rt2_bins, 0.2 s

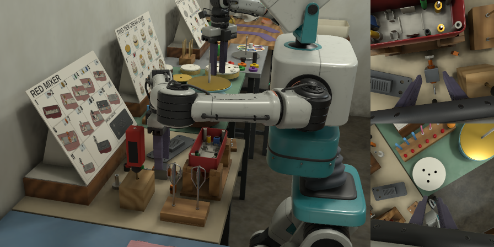R 351 -328 1048, 0 0 -100, -65 -76 0, 30. L 450 85 879, 0 -1 -100, 1 100 -1, 62. Base. Camera 114 1247 1549, 20 -89 -41, -97 -23 1

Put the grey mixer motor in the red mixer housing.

0 128 128 128 128 128 128 196 129 128 118 128 128 128 131 128 128 128
